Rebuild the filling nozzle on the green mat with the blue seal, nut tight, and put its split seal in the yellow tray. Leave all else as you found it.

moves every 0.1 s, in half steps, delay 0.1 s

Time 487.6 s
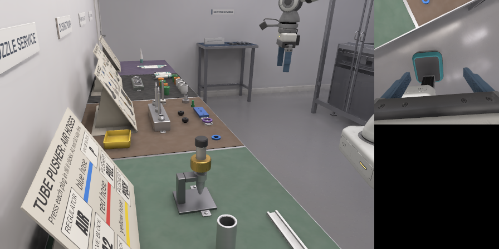C522 R594553529500600500511500599110e668463482

hold
B503500500
B511500499
B520500497
B530500495
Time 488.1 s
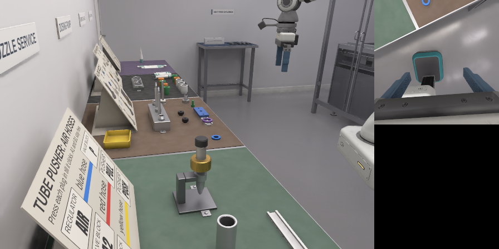C522 R589552530500600500511500599110e664463483

B538500492
B544499490
B547499488
B548499489
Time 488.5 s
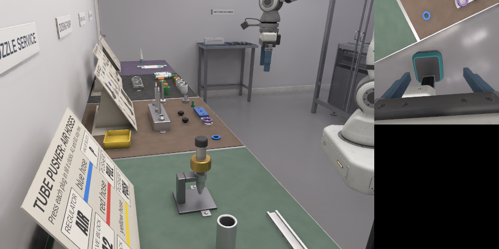C522 R575553532500600500512500599110e651463484

B546499490
B542499491
B535499492
B526498495
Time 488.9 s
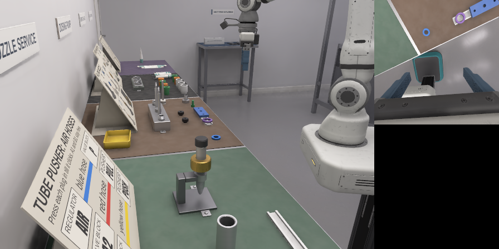C522 R555553537501600500515500599110e629463487

B516498497
hold
hold
hold
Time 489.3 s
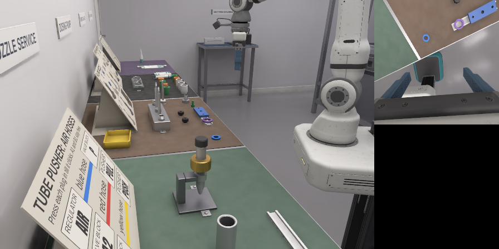C522 R552553538500600500516500599110e625463488

hold
hold
hold
R494502473500504503478 B500500500
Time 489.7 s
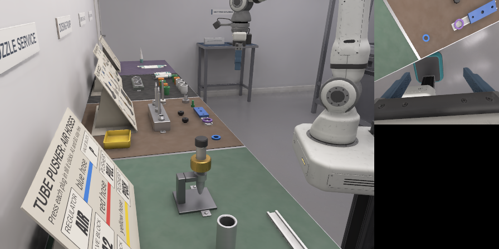C522 R552553538500600500516500599110e625463488

R485506444502508507500
R478508414504514511500
R474506397502520515500
R472506390503524518500
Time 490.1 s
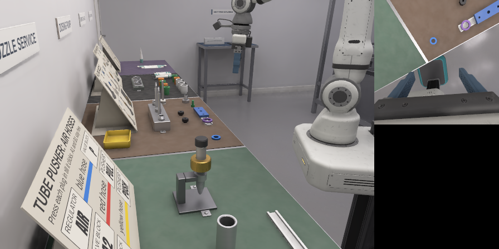C522 R548554522493600502525500597088e632463484

R471506388504524520500
R472506387505524518500
R473506388504524517500
R472506390504524517500
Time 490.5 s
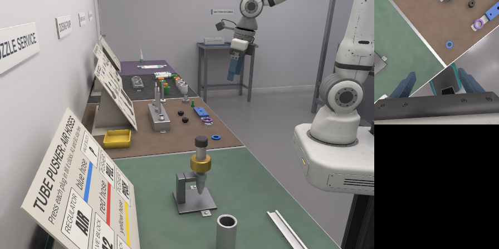C522 R543555501483598509540499591088e638463483

R471506388505524518500
R471506388507524517500
R471506388508524515500
R471506388508524515500
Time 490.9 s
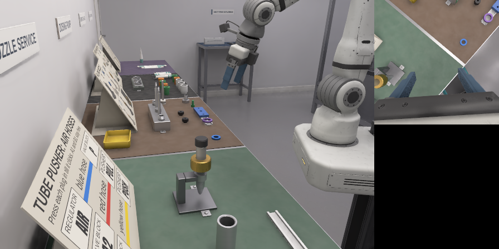C522 R537557478474595518556499583088e636463486

R471508388509524516500
R472508390511524515500
R471510391511524512500
R468512391511524512500
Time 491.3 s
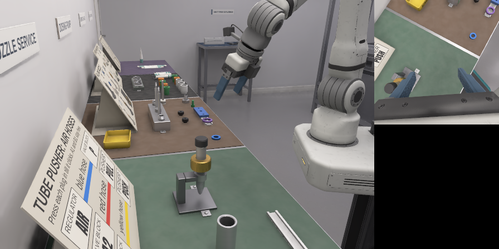C522 R531558454469590532570500571088e623463481

R469514393512524513500
R469516393513524512500
R470520396515522510500
R464530402513522509500
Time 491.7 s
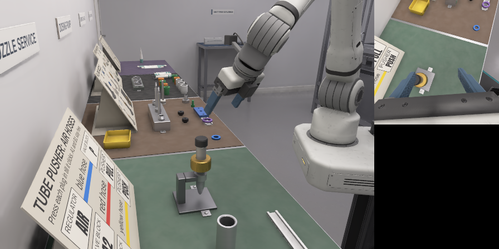C522 R524561432468583546582500557088e606468463

R464536414513522509500
R469540448509516508500
R476540482504508504500
R487524502
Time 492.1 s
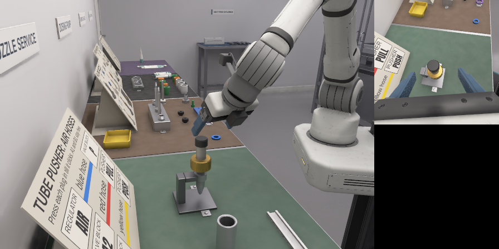C522 R516570417471577558589500545088e591481443

hold
hold
hold
R488522516500500500460
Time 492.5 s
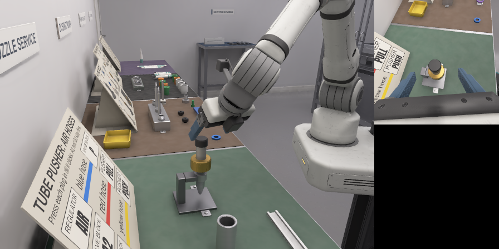C522 R516571417471577557589500545088e590481443

R478544528500500500460
R475550534500500500460
R483540528500500500460
R493522517500500500460
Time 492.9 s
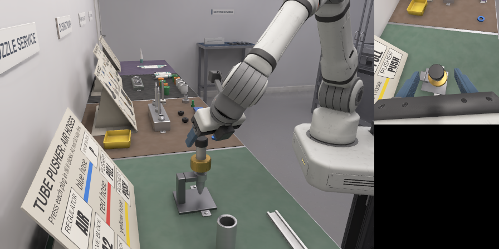C522 R512580423471576558589500545067e587483443

R499508507500500500460
R500500500500500500460
R501498499500500500460
R500498500500500500464
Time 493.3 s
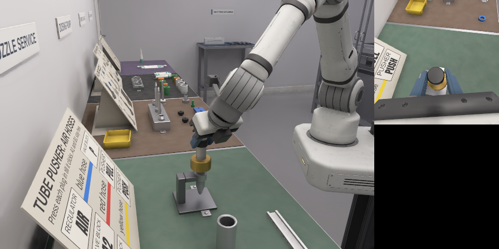C522 R511581424471576558589500545033e585484443

hold
hold
hold
R500468500
R500434500
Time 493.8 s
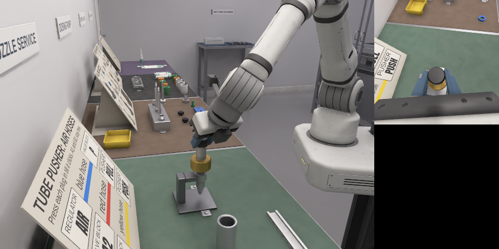C522 R511579424471576558589500545032e586483443

R503410500
R501404501
R500404500
R503410500
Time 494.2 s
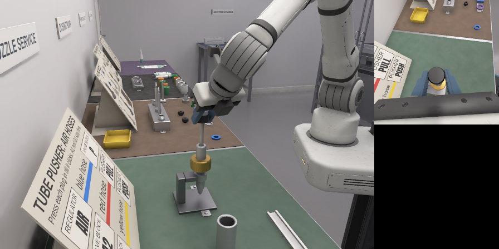C522 R511560424471577557589500545032e592478449

R514442496496500499500
R526480491493502496500
R538516488484504491500
R544538483477506487500
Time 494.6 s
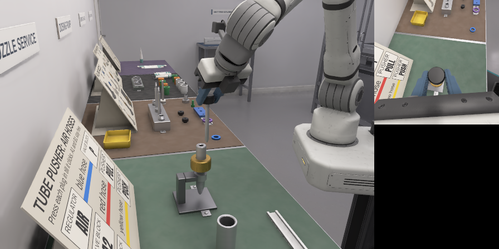C522 R516554422474581553590500544032e596475452

R550550483469506486500
R551554481466506484500
R550556480466506484500
R547558480465506485500
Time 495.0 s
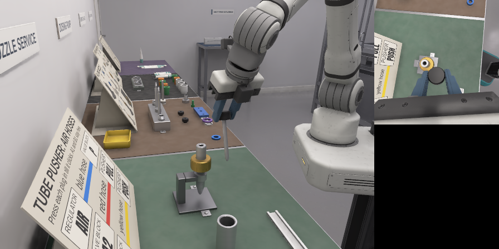C522 R525564419484592536591500540032e598473455

R546556482465506485500
R546556482465506485500
R544556480465506485500
R544556480465508485500
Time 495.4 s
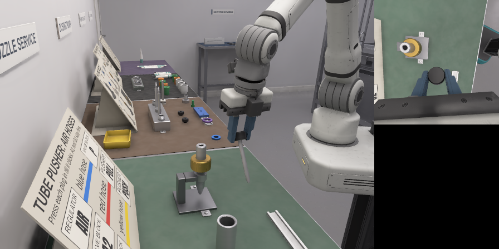C522 R536578414497600509593500536032e600471460

R544556480465508488500
R543558482465506488500
R543558482465506488500
R540556482464506487500
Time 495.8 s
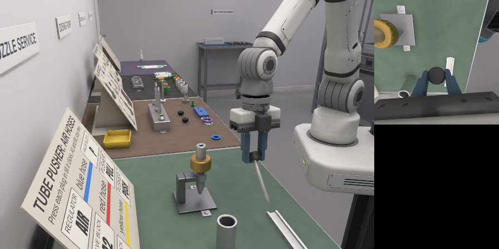C522 R544588410504599487595500531032e600470461

R540556482465506488500
R539558483465506488500
R539558483464506489500
R536558484464506489500
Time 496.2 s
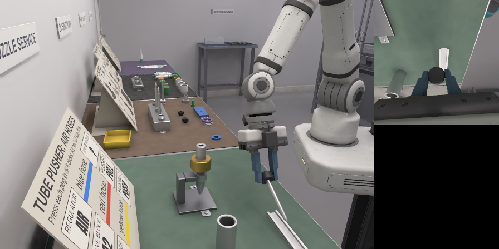C522 R553601406511592462596499527032e595472461

R533556484465504491500
R529554486467504492500
R521550489473504495500
R512544492481504497500
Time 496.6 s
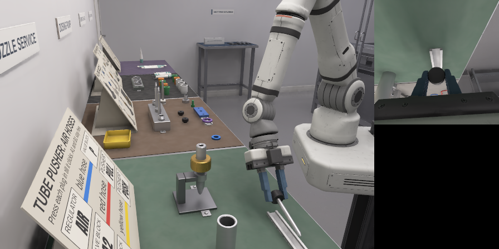C522 R559613403514579440597500523032e584479457

R507526495491502498500
hold
hold
hold
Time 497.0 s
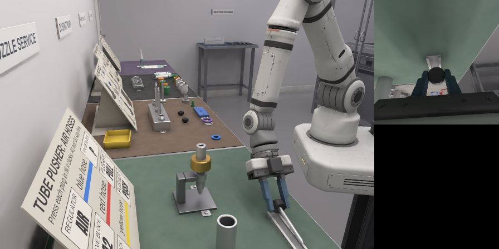C522 R560617402514575436598500521032e577484454

R497508497
R497514495
R497516495
R499514499
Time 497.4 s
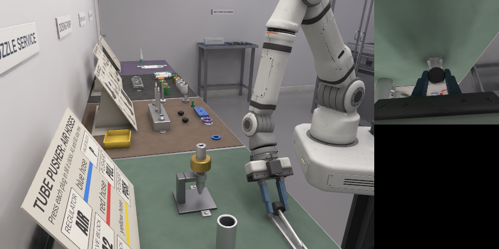C522 R559620401514575436598500521032e575486452

R501508501
hold
hold
hold
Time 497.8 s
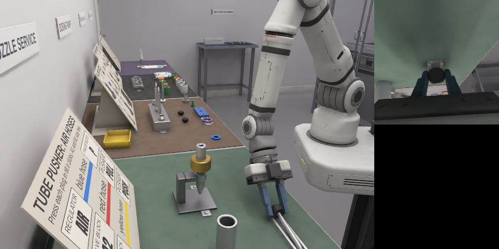C522 R560621401514575436598500521032e574487452

R500498500500500500540
R500498500500500500540
R500496500500500500540
R499494501500500500540
R498480509500500500540
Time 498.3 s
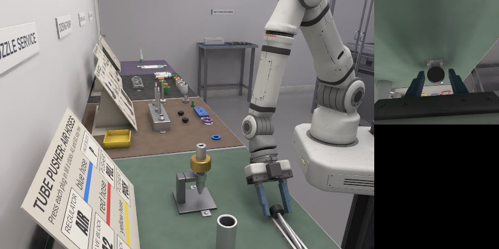C522 R560620401514575436598500521054e574486452

R497462516503502500539
R493440523509510502500
R486426528516520503500
R479418530519526503500
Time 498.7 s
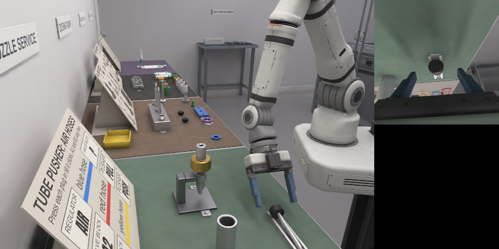C522 R559613404512577437598500518090e581480457

R472418529523528501500
R465420528526530501500
R459420525524530500500
R453424525523530499500
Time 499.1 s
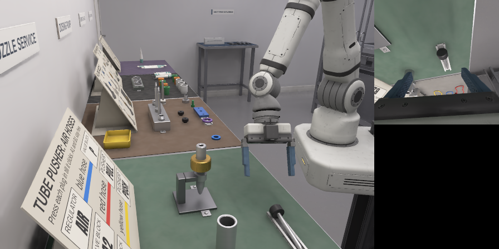C522 R553596411500586450600500499102e601469467

R445430526524530497500
R438438528525530496500
R431444527524530494500
R422458527525530493500
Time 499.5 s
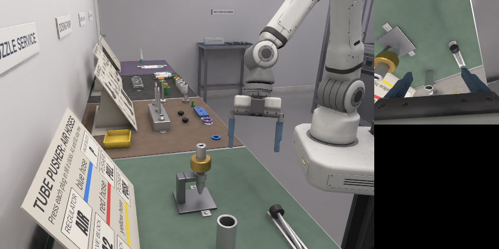C522 R540579417492594468597500475102e609466473

R415474526524530491500
R412498521522530490500
R416518514522530490500
R428542506522530490500
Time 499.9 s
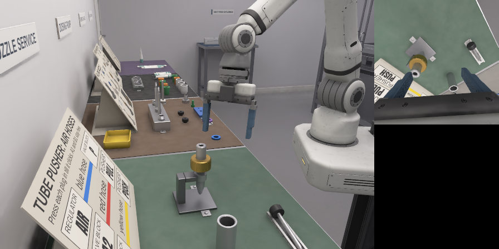C522 R523575423494599486589499454102e596470467

R443558501519528490500
R466560499514520491500
R483550498508512494500
R496528499
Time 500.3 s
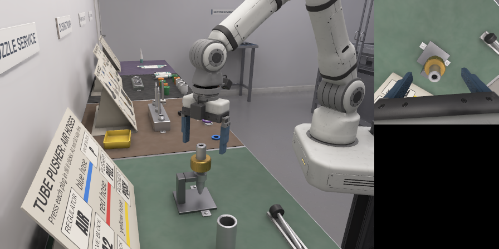C522 R513585423500600499580499440102e584477460

hold
hold
hold
R500520500500500500460
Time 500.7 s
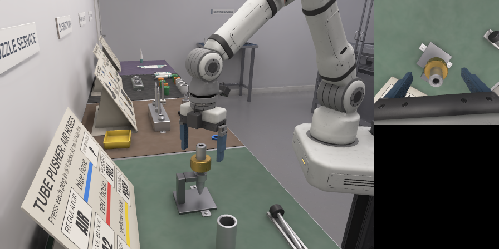C522 R512589423500600500579500438102e582479459

R499536499500500500460
R497542500500500500460
R497532500
R501518501500500500460
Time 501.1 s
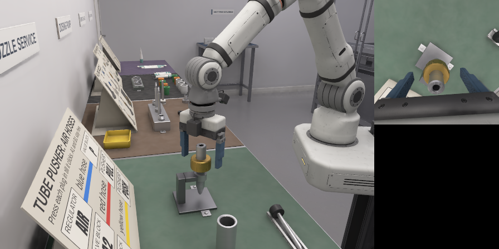C522 R512596423500600500579500438087e578482457

R503506500500500500460
R500500500500500500460
R500498500500500500460
R500500500500500500460
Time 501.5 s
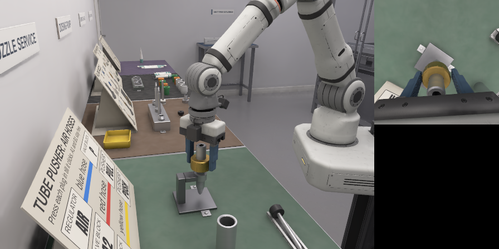C522 R512597423500600500579500438053e578482457

R500500500500500500490
R500500500500500500490
R500500500500500500490
hold
R500500500500498500500
R500500500500484500500
R500500500500466500500
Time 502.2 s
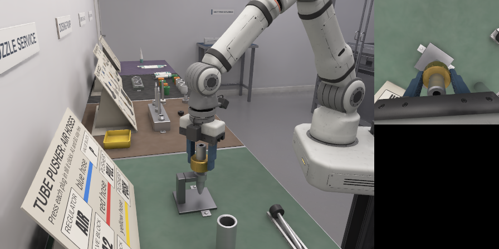C522 R512597423501600500579500439053e578482457

R500500500500452500500
R500500500500442500500
R500500500500420500500
R500500500501400501500
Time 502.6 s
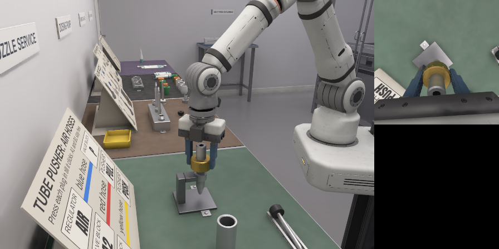C522 R512597423501600500596499474053e578482457

R500500500501388501500
R500500500501386501500
R500500500501386501500
R500500500500386500500
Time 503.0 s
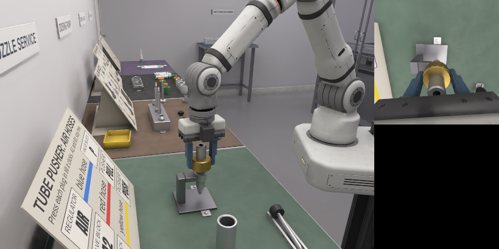C522 R512597423500600500590500543053e578482457

R500500500500388500500
R500500500500388500500
R500500500500386500500
R501500501501386501500
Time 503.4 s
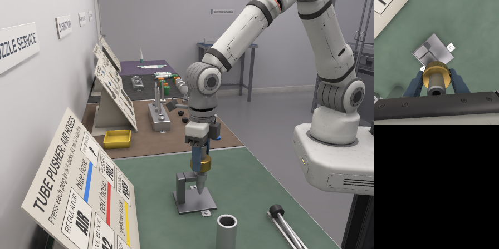C522 R512597423500600500520500598053e578482457

R501500501501386501500
R501500501500386500500
R501500501501388499500
R501500501503388500500
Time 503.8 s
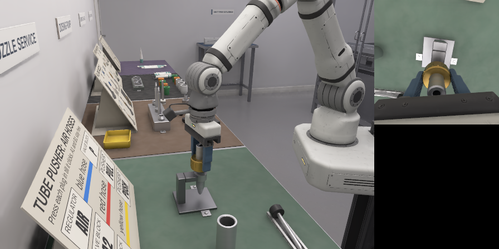C522 R512597423500600500449500586053e578482457

R501500501501386501500
R501500501501386501500
R501500501501386501500
R501500501501386501504
